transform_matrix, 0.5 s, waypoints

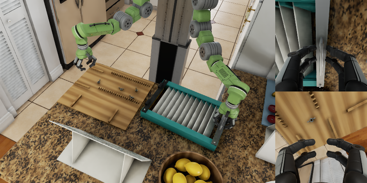R 489 -347 114, 0 0 -100, 90 -43 0, 27, tips 18 -21 130, 18 22 131, -18 22 131, -18 -21 131. L 485 505 57, 0 1 -100, 8 100 1, 22, tips 18 19 145, 18 -19 146, -18 -19 146, -18 19 146. Base. Camera 1360 385 1053, -64 -28 -72, -43 90 3
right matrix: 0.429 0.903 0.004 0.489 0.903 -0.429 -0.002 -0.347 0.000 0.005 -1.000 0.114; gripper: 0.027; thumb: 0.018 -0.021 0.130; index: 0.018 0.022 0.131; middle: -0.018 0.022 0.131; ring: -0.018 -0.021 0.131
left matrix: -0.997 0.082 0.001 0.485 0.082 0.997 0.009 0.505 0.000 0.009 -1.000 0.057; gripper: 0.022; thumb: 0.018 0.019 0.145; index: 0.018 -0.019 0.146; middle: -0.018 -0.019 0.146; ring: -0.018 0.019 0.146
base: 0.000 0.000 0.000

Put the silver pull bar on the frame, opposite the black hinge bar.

right matrix: 0.430 0.903 0.006 0.489 0.903 -0.430 0.004 -0.347 0.006 0.004 -1.000 0.114; index: 0.018 0.021 0.131; middle: -0.018 0.021 0.130; ring: -0.018 -0.021 0.130
left matrix: -0.997 0.079 -0.004 0.484 0.079 0.997 0.007 0.505 0.005 0.006 -1.000 0.056; gripper: 0.030; thumb: 0.018 0.022 0.145; index: 0.018 -0.023 0.146; middle: -0.018 -0.022 0.146; ring: -0.018 0.022 0.146
